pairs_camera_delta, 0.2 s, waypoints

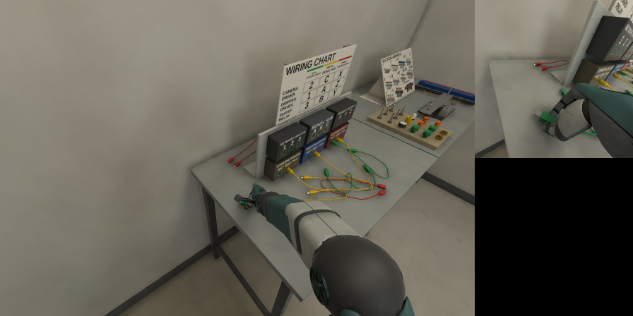R 38 176 849, -40 59 70, 33 -62 71, 4, tips 15 34 124, 16 61 125, 6 44 68. Base. Head 60 41. Camera 708, 0 -75 -66

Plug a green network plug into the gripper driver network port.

position x=+0 y=+0 z=+1 rotation rx=+2.0 ry=+0.3 rz=+7.2 grip=-4 thumb thumb_x=+1 thumb_y=+4 thumb_z=-1 index index_x=+1 index_y=-4 index_z=-1 middle middle_x=+0 middle_y=+0 middle_z=+0 | base forward=+0 left=+0 turn_left=+0.0 | head pan=-0.1 tilt=+0.1
